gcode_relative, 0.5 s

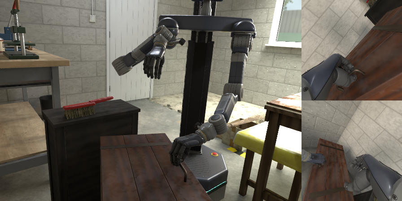R 436 -221 339, 19 0 -98, 97 -18 19, 52, tips 15 14 125, 21 80 125, 4 81 125, -12 81 122, -28 83 109. L 617 -106 27, 34 -29 -90, -33 86 -40, 4, tips 15 -36 124, 21 -56 125, 4 -55 125, -13 -55 122, -28 -57 109. Camera 1421 -123 505, -95 -12 -27, -13 99 5

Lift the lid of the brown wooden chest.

T1 G91 G1 X1.6 Y48.5 Z-41.5 A2.3 B-11.3 C-10.3 S52.4
T1 M100 (thumb) 0.0 -1.7 0.0
T1 M100 (index) 0.0 1.4 0.0
T2 G91 G1 X0.2 Y-0.6 Z4.7 A0.7 B0.2 C0.0 S0.3
T2 M100 (thumb) 1.6 -14.9 -5.5
T2 M100 (index) -0.4 8.4 -3.0
T2 M100 (middle) 0.0 5.7 -1.9
T2 M100 (ring) 0.3 2.8 -1.0
T2 M100 (little) 0.6 5.1 0.1
